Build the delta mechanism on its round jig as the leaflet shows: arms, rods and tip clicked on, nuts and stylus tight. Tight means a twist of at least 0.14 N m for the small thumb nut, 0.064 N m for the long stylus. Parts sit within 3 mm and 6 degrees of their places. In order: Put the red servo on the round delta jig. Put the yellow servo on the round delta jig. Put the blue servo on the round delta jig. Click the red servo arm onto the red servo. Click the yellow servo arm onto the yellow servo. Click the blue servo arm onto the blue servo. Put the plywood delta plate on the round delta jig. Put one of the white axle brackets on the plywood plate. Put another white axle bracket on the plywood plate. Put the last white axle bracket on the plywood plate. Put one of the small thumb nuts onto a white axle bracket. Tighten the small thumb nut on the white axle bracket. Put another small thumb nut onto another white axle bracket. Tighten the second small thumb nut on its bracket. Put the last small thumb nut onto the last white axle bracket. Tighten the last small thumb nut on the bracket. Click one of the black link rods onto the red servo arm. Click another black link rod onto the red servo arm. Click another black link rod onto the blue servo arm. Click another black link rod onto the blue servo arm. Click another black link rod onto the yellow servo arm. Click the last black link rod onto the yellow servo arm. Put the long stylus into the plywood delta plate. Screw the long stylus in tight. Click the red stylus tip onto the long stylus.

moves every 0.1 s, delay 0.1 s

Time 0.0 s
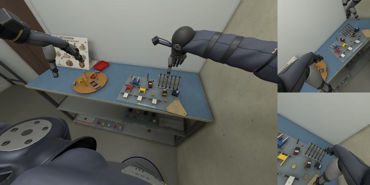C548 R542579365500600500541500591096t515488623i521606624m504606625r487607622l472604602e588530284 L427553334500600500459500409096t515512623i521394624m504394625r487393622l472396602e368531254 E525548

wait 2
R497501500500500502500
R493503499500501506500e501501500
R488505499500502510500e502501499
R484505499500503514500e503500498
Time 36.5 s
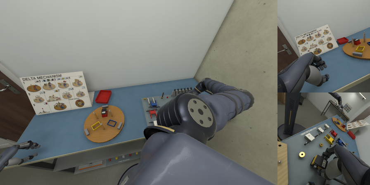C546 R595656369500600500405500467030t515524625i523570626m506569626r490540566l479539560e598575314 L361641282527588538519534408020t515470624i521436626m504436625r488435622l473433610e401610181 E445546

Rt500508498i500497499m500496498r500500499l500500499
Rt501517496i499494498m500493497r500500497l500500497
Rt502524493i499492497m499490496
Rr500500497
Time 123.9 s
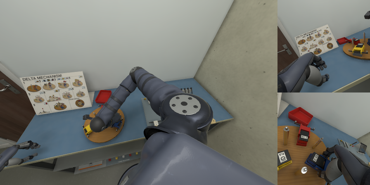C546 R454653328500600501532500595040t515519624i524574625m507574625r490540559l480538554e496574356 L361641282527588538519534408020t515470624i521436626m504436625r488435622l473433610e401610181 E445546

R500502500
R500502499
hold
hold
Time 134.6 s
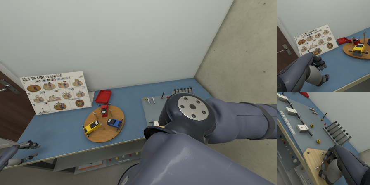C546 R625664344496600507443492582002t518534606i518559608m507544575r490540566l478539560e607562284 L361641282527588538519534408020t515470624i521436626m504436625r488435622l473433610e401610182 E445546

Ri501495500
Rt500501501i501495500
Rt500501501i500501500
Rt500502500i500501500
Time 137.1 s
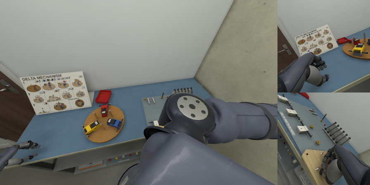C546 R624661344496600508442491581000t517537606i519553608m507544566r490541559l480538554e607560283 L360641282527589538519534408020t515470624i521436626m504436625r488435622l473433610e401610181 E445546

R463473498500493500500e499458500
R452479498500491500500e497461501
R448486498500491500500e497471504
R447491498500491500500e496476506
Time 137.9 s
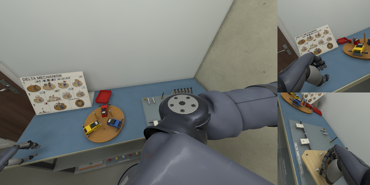C546 R585649342495600506424492565000t517537606i519553608m507544566r490541559l479537554e605535288 L360641282527589538519534408020t515470624i521436626m504436625r488435622l473433610e401610181 E445546

R446494498500491501500
R447494497500491501500
R447494498500491500500
R447494498500491500500
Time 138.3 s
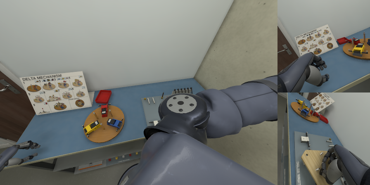C546 R561646341494600505416492554000t517537606i519553608m507544566r490541559l479537554e604532292 L360641282527588538519534408020t515470624i521436626m504436625r488435622l473433610e401610181 E445546

R447494498500491500500
R447494498500491500500
R446494498500491501500
R446494498500491501500
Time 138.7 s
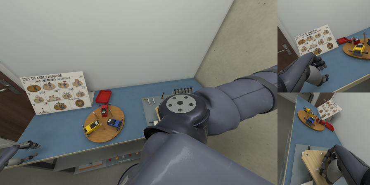C546 R538644340494600504409493542000t517537606i519553608m507544566r490541559l479537554e602533301 L361641282527589538519534408020t515470624i521436626m504436625r488435622l473433610e401610181 E445546

R447494498500491500500
R447494498500491500500
R446494498500492500500
R446493498500492500500
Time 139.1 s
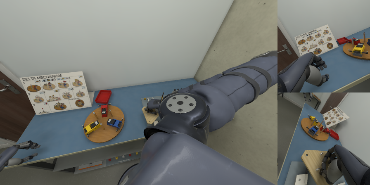C546 R515641339493600503405493529000t517537606i519553608m507544566r490541559l479537554e598539317 L361641282527589538519534408020t515470624i521436626m504436625r488435622l473433610e401610181 E445546

R447493498500491500500
R447494498500491500500
R447494498500491501500
R447494498500491501500
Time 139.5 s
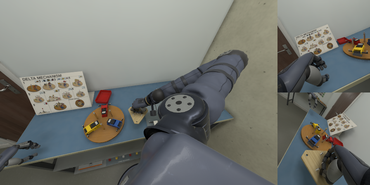C546 R491639338493600502402493516000t517537606i519553608m507544566r490541559l479537554e586545336 L361641282527589538519534408020t515470624i521436626m504436625r488435622l473433610e401610181 E445546

R447493498501491500500
R446493498501491500500
R446493498500491500500
R447494499500491501500
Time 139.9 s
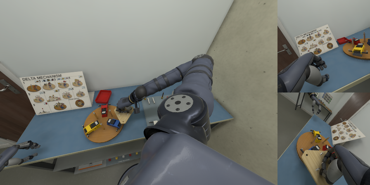C546 R468636337493600501400493503000t517537606i519553608m507544566r490541559l479537554e569556351 L361641282527589538519534408020t515470624i521436626m504436625r488435622l473433610e401610181 E445546

R447495499500492501500
R447496498500492500500
R448498498501491500500
R455503498501492501500
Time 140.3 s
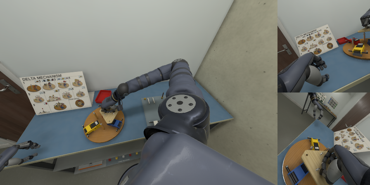C546 R445635336493600500401493490000t517537606i519553608m507544566r490541559l479537554e549565359 L361641282527589538519534408020t515470624i521436626m504436625r488435622l473433610e401610181 E445546

R467507498500495501500
R481508499500497501500e479505502
R492508500500498500500e489502501
R498505500e496499501
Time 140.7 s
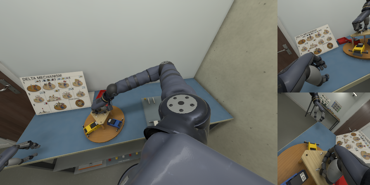C546 R432638336493600499402493482000t517537606i519553608m507544566r490541559l479537554e534570362 L361641282527589538519534408020t515470624i521436626m504436625r488435622l473433610e401610181 E445546

R500502500
hold
hold
R501501500499504502500
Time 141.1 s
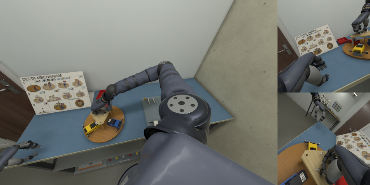C546 R432639336493600499402493482000t517537606i519553608m507544566r490541559l479537554e533569362 L361641282527588538519534408020t515470624i521436626m504436625r488435622l473433610e401610181 E445546

R502502500498507504500
R501505500498506503500
R500507500
R500506500
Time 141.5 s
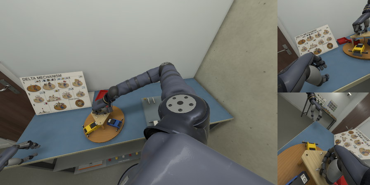C546 R432640336489599498401489489000t517537606i519553608m507544566r490541559l479537554e534571362 L360641282527588538519534408020t515470624i521436626m504436625r488435622l473433610e401610181 E445546

R500504500
hold
hold
hold
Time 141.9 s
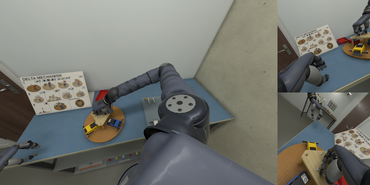C546 R432642336489599498401489489000t517537606i519553608m507544566r490541559l479537554e534572361 L361641282527588538519534408020t515470624i521436626m504436625r488435622l473433610e401610181 E445546

Rt500501499i500499499
Rt499500500i500499500
Rt500498500i500502500
Rt500497500i500503500
Rt501495502i500504500
Rt500496501i499507500m500500502r500500502l500500501
Rt500498500m500500505r500500503
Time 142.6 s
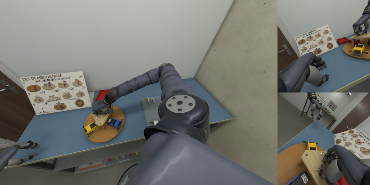C546 R432642336489599498401489489000t517534606i519556608m507544566r490541559l479537554e534572361 L361641282527588538519534408020t515470624i521436626m504436625r488435622l473433610e401610181 E445546

Rt500499500m500500506r500500504l500501504
Rm499500505r500501503
Rm499500504r500500502
Rr500500502
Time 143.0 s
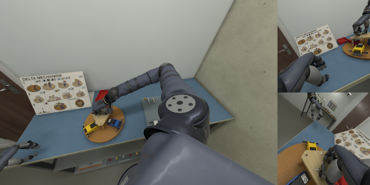C546 R432642336489599498401489489005t517533606i518561608m507543572r490541563l479538557e534572362 L361641282527588538519534408020t515470624i521436626m504436625r488435622l473433610e401610181 E445546

Rl500501501
Rt500499501r500500502
R500495500r500499501
R500487500l500500501
R500481500
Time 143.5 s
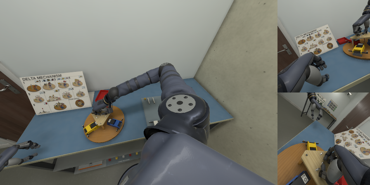C546 R432641336489599498401489489005t517532607i518562608m506543574r490541566l478539559e534572362 L361641282527588538519534408020t515470624i521436626m504436625r488435622l473433610e401610181 E445546

R501480500t500501500
R500484499
hold
hold
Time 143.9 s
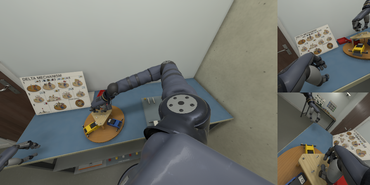C546 R432633336489599498401489489005t517533607i518562608m506543574r490540566l478539560e536569362 L361641282527588538519534408020t515470624i521436626m504436625r488435622l473433610e401610181 E445546

hold
R500500500t500499501i500501502m500500501
Rt501492509i499510511m500501510
Rt501479516i499525517m499514535
Rt500465516i502537514m498537548
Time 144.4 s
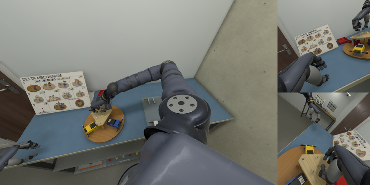C546 R432633336489599498401489489008t518531609i518564612m506543576r490540566l478539560e536569362 L361641282527588538519534408020t515470624i521436626m504436625r488435622l473433610e401610181 E445546

Rt498464508i506530506m500558539
Ri504516500m500544518
Rt498488498i504507498m502528502
Rm501512499
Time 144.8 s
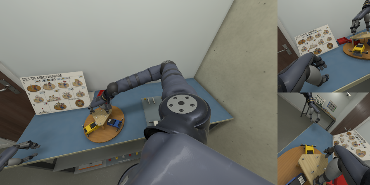C546 R432633336489599498401489489091t517492624i521602625m505594626r490540566l478539560e536569362 L361641282527588538519534408020t515470624i521436626m504436625r488435622l473433610e401610181 E445546

Rt499498499i502503499
hold
R504496500t499508501i500488501m500490500
R512490499t500516501i500484501m500488500
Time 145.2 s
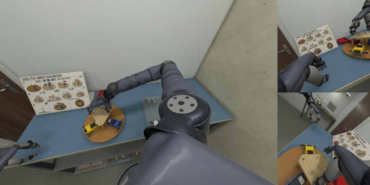C546 R432633336489599498401489489096t515488623i524606624m506606625r490540566l478539560e536569362 L361641282527588538519534408020t515470624i521436626m504436625r488435622l473433610e401610181 E445546

R525489498500499499500t500516501m500488500
R540494496t500513500i500489500m500488500
R550499496501499498500t500514500i500487500m500488500
R553503496t500513500i500487500m501488500
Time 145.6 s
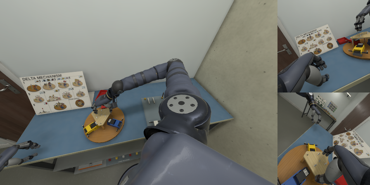C546 R442630335490599498401490488071t515505624i523589625m506591625r490540566l478539560e546565360 L361641282527588538519534408020t515470624i521436626m504436625r488435622l473433610e401610181 E445546

R552506495500499498500t500506500i500494500m501489500
R551508495t500503500i500496500m500495500
R551508495500499498500t500502500m500495500
R551508496500499498500t500503500m500499500
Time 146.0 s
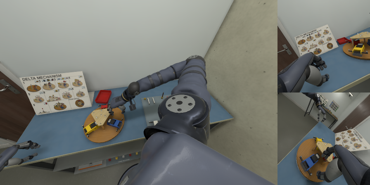C546 R465632333492600499401492487047t515515624i523578625m507578625r490540566l478539560e566557353 L361641282527588538519534408020t515470624i521436626m504436625r488435622l473433610e401610181 E445546

R551508496500499498500t501512498i500494499m500494498r500501498l501501498
R551508495500499498500t500502500i500498500m500498500r499500500l501500500e531473472
R551508495500499498500t500499500i501500500m500500501r500500501e527472471
R550508495500499498500t499495501i500503501m500502501
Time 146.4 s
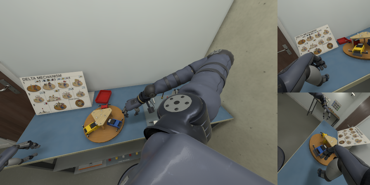C546 R488635332495600499401495486035t516523623i523573625m506573624r490540565l479539559e581546341 L360641282527588538519534408020t515470624i521436626m504436625r488435622l473433610e401610181 E445546

R549509496e518474473
R547510498500499498500e522489468
R545512498501499498500e527502462
R545517496
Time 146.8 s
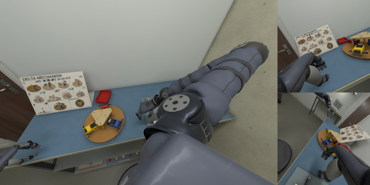C546 R509639330497600500401497485042t515518624i523576626m506575625r490540566l479539560e591537328 L361641282527588538519534408020t515470624i521436626m504436625r488435622l473433610e401610181 E445546

R541522496500499498500
R530525497
R518524498
R509518500500499499500
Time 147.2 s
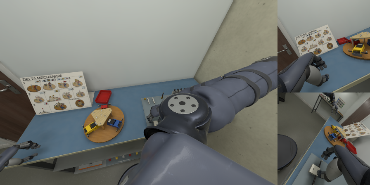C545 R526648329499600500401499485042t515518624i523576626m506575625r490540566l479539560e599543315 L360641282527588538519534408020t515470624i521436626m504436625r488435622l473433610e401610182 E445546

R503511500
R501505500
hold
hold
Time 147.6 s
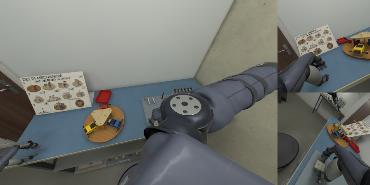C546 R528654328500600500401500484042t515518624i523576626m506575625r490540566l479539560e600546315 L361641282527588538519534408020t515470624i521436626m504436625r488435622l473433610e401610181 E445546

R500501499
R500503498500501499500
R500509499
R500514499
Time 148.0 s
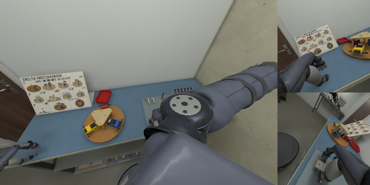C546 R529655328500600500401500485042t515518624i523576626m506575625r490540566l479539560e600546316 L361641282527588538519534408020t515470624i521436626m504436625r488435622l473433610e401610181 E445546

R500512500
R500507500
hold
R500500500
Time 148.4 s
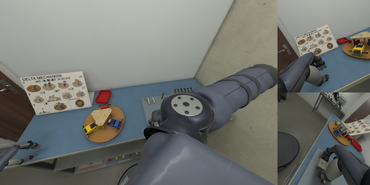C546 R529659328501600500401500485042t515518624i523576626m506575625r490540566l479539560e599550318 L360641282527589538519534408020t515470624i521436626m504436625r488435622l473433610e401610181 E445546

hold
hold
Rt500506500i500494500m500495500
hold
Ri500493500m500495500
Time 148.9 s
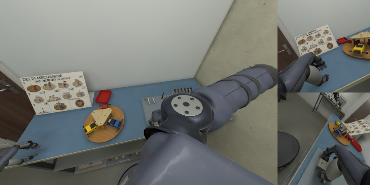C546 R529659328500600500401500485040t515519624i523575626m506574625r490540566l479539560e599550318 L361641282527588538519534408020t515470624i521436626m504436625r488435622l473433610e401610181 E445546

Rt500505500i500493500m500495500
Rt500504500i500493500m500495500
Rt500504500i500496500m500495500
Rt500503499i500496499m500498499
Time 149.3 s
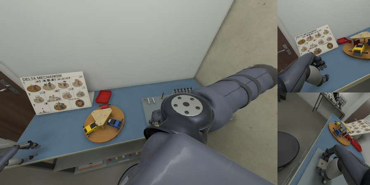C546 R529659328500600500401500485028t515525625i524567626m506568626r490540566l479539560e599550318 L361641282527588538519534408020t515470624i521436626m504436625r488435622l473433610e401610181 E445546

Rt501510497i499493498m500496498r500500498l500500498
Rt501516495i499490497m499493497r500500497l500500497
Rt502517495l501500497
Rt502517496i499489497m499491497r500500497l501500497
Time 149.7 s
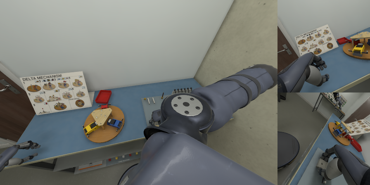C546 R529659328500600500401500485026t515526624i524566626m506567625r490540565l479539558e599550318 L361641282527588538519534408020t515470624i521436626m504436625r488435622l473433610e401610181 E445546

Rr500500497
Rl500500498
Rm500492497r500500497l500500498
hold
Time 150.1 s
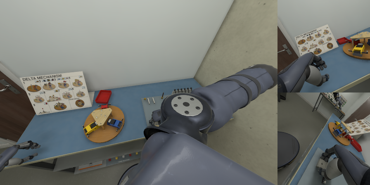C546 R529659328500600500401500485025t515527624i524566626m506567625r491540561l479539555e599550318 L361641282527588538519534408020t515470624i521436626m504436625r488435622l473433610e401610181 E445546

R501497500r500500497l500501498
R500490500
R498480500
R493470501r499501499l500501499
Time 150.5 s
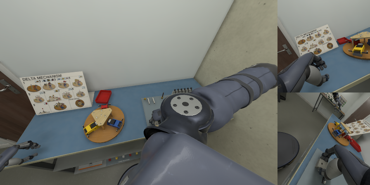C546 R528656328500600500401500485025t515526624i524566626m506567625r491540558l479540553e599548317 L361641282527588538519534408020t515470624i521436626m504436625r488435622l473433610e401610181 E445546

R482465503
R468467505
R458473507t502517495r500501499l500501499
R452481508
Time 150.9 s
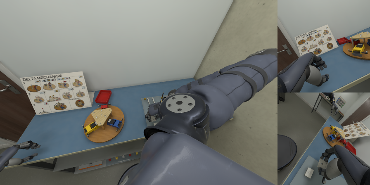C545 R519642330501600500401501485025t515526624i524566626m506567625r490541557l478541552e596538320 L360641282527588538519534408020t515470624i521436626m504436625r488435622l473433610e401610182 E445546

R450487507
R449490506r500502499
R450490507500500501500
R450491508
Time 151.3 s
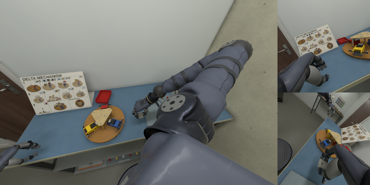C546 R497637333501600500401501484025t515526624i524566626m506567625r490542556l478542551e583537337 L361641282527589538519534408020t515470624i521436626m504436625r488435622l473433610e401610181 E445546

R449492509
R448492509
R448492508
R449491508
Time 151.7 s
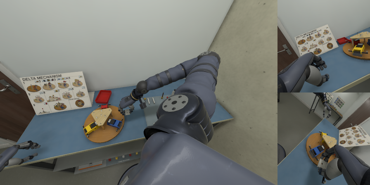C546 R475633336500600499401500484025t515526624i524566626m506567625r490543556l478542551e573552349 L361641282527589538519534408020t515470624i521436626m504436625r488435622l473433610e401610181 E445546

R449491508
R449492508
R449494508
R449496508e453518512
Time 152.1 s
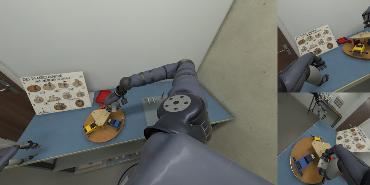C546 R452630340501600500401500484025t515526624i524566626m506567625r490543556l478542551e555564357 L360641282527589538519534408020t515470624i521436626m504436625r488435622l473433610e401610181 E445546

R453499507
R461503505
R473507503
R486508502
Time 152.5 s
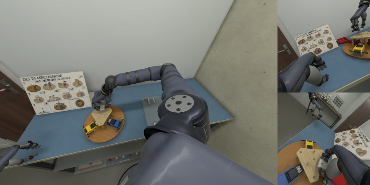C546 R434630342501600499401501484025t515526624i524566626m506567625r490543556l478542551e537572361 L361641282527589538519534408020t515470624i521436626m504436625r488435622l473433610e401610181 E445546

R495507501
hold
Ri498489496
hold
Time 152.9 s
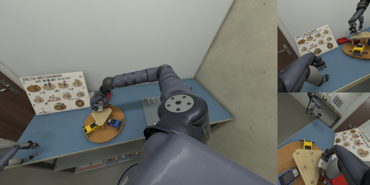C546 R431633343500600500401500484025t515526624i524566626m506567625r490543556l478542551e532574361 L361641282527589538519534408020t515470624i521436626m504436625r488435622l473433610e401610181 E445546

R500500500
hold
hold
R500501500
R500503500
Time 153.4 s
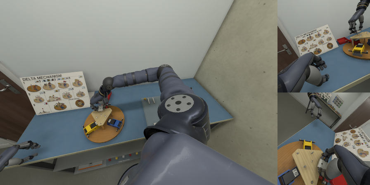C546 R431633343500600500401500484025t515526624i524565625m506567625r490543556l478542551e532574361 L361641282527588538519534408020t515470624i521436626m504436625r488435622l473433610e401610181 E445546

R500507500
R500511500
R500511500
R500507500500501500500
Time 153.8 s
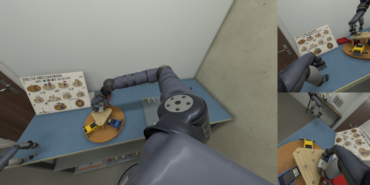C546 R431636343500600500401500484025t515526624i524565625m506567625r490543556l478542551e532575361 L361641282527588538519534408020t515470624i521436626m504436625r488435622l473433610e401610181 E445546

hold
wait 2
Rt501509498i499495499m500497499
Rt499500500i500499500m500499500
Rt500498500i500502500m500502500
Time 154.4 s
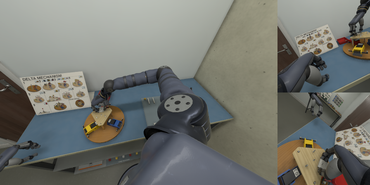C546 R431637343500600500401500485026t515526624i524566625m506567625r490543556l478542551e532576361 L361641282527588538519534408020t515470624i521436626m504436625r488435622l473433610e401610181 E445546

Rt500498500i500503500m500503500
Rt500497500i500504500m500504500
Rt500494500i500508500m500507500r500499502l500499501
Rt500495500r500497503l500499504
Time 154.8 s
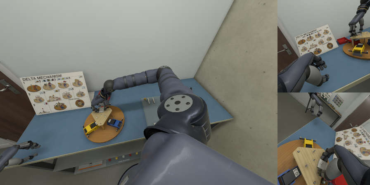C546 R431637343500600500401500485032t515522624i524569626m506570625r490543556l478542551e532576361 L361641282527588538519534408020t515470624i521436626m504436625r488435622l473433610e401610181 E445546

Rr500498506l500499503
Rr500499504l501499505
Rl500500503
Rr500501504l500500503
